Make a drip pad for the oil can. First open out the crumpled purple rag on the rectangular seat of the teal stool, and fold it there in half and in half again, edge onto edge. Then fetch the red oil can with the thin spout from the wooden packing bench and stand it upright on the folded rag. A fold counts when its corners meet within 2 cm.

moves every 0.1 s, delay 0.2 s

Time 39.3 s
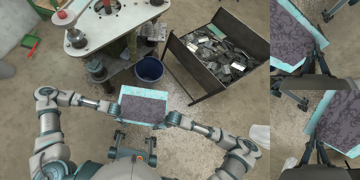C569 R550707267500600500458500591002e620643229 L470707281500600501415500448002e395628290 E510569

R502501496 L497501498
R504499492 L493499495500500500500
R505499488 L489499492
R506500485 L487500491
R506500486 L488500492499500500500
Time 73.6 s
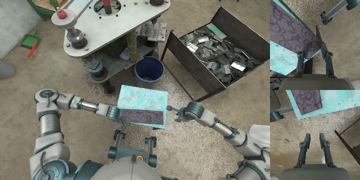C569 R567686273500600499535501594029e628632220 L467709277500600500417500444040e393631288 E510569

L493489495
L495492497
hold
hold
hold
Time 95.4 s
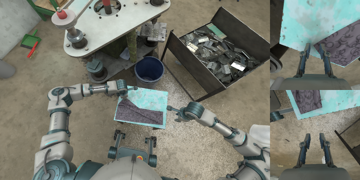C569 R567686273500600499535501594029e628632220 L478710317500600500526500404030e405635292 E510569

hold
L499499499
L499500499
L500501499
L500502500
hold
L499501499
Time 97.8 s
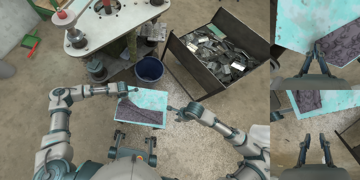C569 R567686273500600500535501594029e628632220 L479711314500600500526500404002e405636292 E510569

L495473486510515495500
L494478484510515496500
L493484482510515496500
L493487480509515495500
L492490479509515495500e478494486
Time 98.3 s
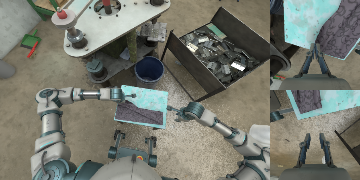C569 R567686273500600500535501594029e628632220 L477699307510598516503516401002e394631288 E510569

L492493479510515495500
L492495479510515495500
L492498478510516495500
L492499479510516495500
L493501480510515495500
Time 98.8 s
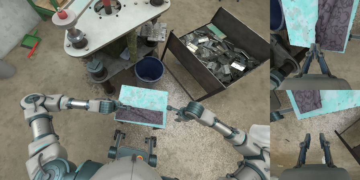C569 R567686273500600499535501594029e628632220 L473695297525593529478534409002e381629280 E510569

L493503481510515495500
L493505481510515495500
L493506482510515495500
L493508484510515495500
L494509486510515494500
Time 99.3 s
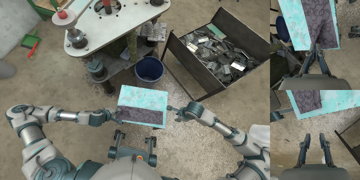C569 R567686273500600499535501594029e628632220 L469697287542583536458553426002e369630268 E510569

L494510487510515494500
L494511488510515495500
L495513489510515495500
L496514490510515495500
L496513491509514496500
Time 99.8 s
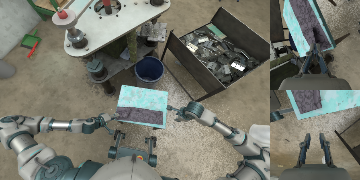C569 R568686273500600499535501594029e628632220 L466703280560572536446569452002e361629256 E510569

L496510493508512497500
L498505496505507498500
L499501498
hold
hold
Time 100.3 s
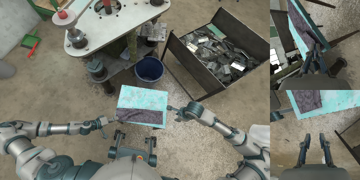C569 R568686273500600499535501594029e628632220 L464709276572562531443578476002e359631250 E510569

hold
hold
L501499500
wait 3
L497498499
L493498500500500500510
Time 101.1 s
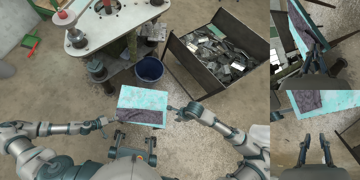C569 R568686273500600499535501594029e628632220 L464709276572562531443578476002e359631250 E510569

L493498500500500500508
L495497499500500500510
L494497497
L491497495
L488497493
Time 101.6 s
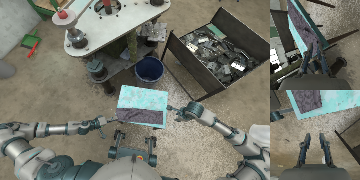C569 R568686273500600499535501594029e628632220 L461708276572562531443578475014e358629248 E510569

L485497493
L485494492
L485490493
L487483494
L490479495
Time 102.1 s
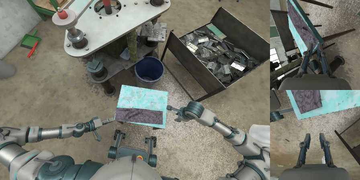C569 R568686273500600499535501594029e628632220 L454706273572562531443578475014e354624242 E510569

L494485497
hold
hold
hold
hold
hold
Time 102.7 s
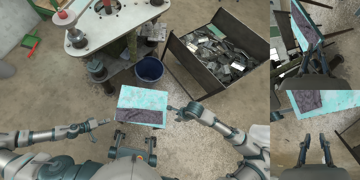C569 R568686273500600499535501594029e628632220 L450700271572562531443578475014e352616237 E510569

hold
L499500499
hold
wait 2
R500496500501501500500 L500496499
R500488500e496501498 L500488500501500500500e500493498
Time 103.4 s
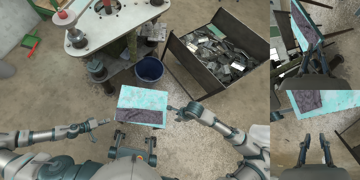C569 R568686273500600499535501594029e628632220 L450701272572562531443578475014e352616237 E510569

R500478500501500500500e494498495 L500479500e500485496
R500473499e493492495 L500474498501500499500e499481494
R500475499e493491497 L499476498e499482495
R500479499e493491497 L499480499e500484495
R500483499e493491497 L500482499e500487496
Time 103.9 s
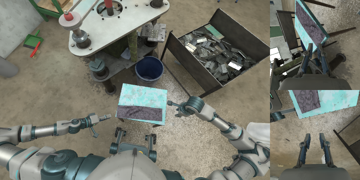C568 R569685282500600501536499593029e628638227 L452700280573561532444579477014e353618243 E510569

R500489498e492493496 L499488497499500501500e501491496
R500497498499500500500e494500497 L499496497
hold
hold
hold
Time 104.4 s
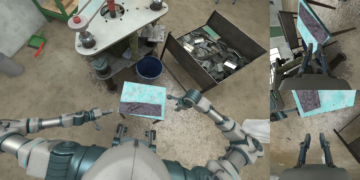C568 R571690291499600499536501593029e627644234 L454704289572562531443579476014e355622250 E510569

L499498498
R499499499500498500500 L500499499499499501500
R494506497500492500500 L503502501497497505500
R490512495501487500497 L507505502494495509500
R487516494501484500500 L509507501492495512500
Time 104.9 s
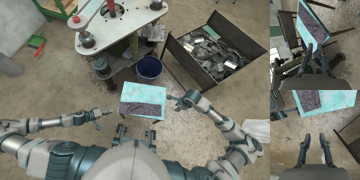C569 R570690290500600499533501594029e626645233 L454704289571564531442577474014e355622250 E510569

R486517493500482500500 L509508500491495513500
R486517493500482500500 L509508501491494513500
R486517493500482500500 L509508502491494513503
R486518493500482500500 L510508502491494514500
R486518493500482500496 L510507502491494514500
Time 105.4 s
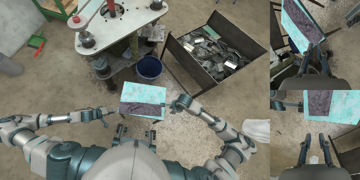C569 R563700287500600500502500600026e624649234 L458709290552582526430558457014e359631256 E510569

R486518493500482500500 L509507502491494513500
R486517494501482500496 L509508502491494513500
R486517494501482501500 L509508502491494514500
R486518493500482501500 L509509503492494514500
R489521494500483500500 L509512503491494514500
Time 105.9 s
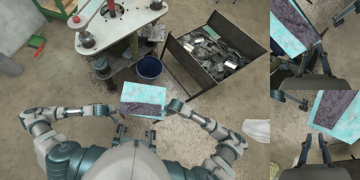C569 R555710284501600500468500595022e620654237 L463714291527595515425531441017e370645269 E510569

R492523496500485500500 L509516503491495513500
R496523497500488500500 L508520504493495512500
R499520498501491500500 L506519503494496510500
R500511499 L503510501
hold
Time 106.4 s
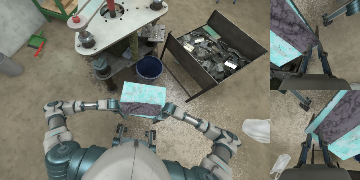C569 R550723282501600500444501583022e616659237 L468723293503600501427503431017e387657280 E510569

hold
hold
R498505500499500501500 L499506500
R497510500 L499512501501500500500
R498507500 L499508500
